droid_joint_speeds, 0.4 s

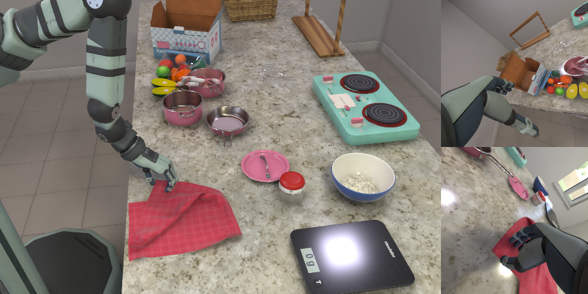R joints 140 52 -66 130 -35 43 -24, 181 -537 17, -1 2 -100, 50 -87 -2, 30, tips 13 18 104, 18 61 105, 3 61 105, -11 60 102. L joints 157 -12 62 70 67 -40 -8, 473 -76 445, 0 0 -100, -100 0 0, 81, tips 13 10 103, 18 -89 104, 3 -89 105, -11 -90 102. Torso joints 836. Camera -316 -1137 741, 61 49 -63, 61 -79 -3

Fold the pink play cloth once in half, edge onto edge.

[-0.03, 0.05, 0.06, -0.06, 0.05, 0.00, 0.03, 0.63, 0.000, 0.000, 0.000, 0.000, 0.000, 0.000, 0.000, 0.000, 0.000, 0.000, 0.000, 0.000, 0.00, -0.02, -0.01, -0.03, 0.00, -0.01, -0.01, 0.00, 0.000, 0.000, 0.000, 0.000, 0.000, 0.000, 0.000, 0.000, 0.000, 0.000, 0.000, 0.000, 0.000]
